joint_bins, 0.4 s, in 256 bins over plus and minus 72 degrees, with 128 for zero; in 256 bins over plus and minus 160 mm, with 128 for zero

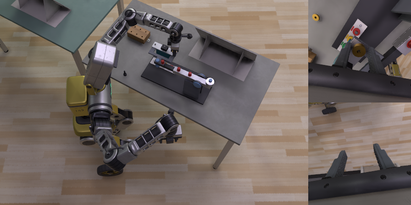R joints 157 52 -128 82 -56 115 -66, 379 -360 430, 0 0 -100, 100 0 0, 59. L joints 111 46 -102 82 -76 96 24, 503 274 234, 0 0 -100, -18 -98 0, 37. Torso joints 359. Base. Camera 276 -843 1826, 4 44 -90, 99 -10 -1

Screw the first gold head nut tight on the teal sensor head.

128 128 128 128 128 128 128 138 130 127 124 128 130 126 211 87 128 128 128 128
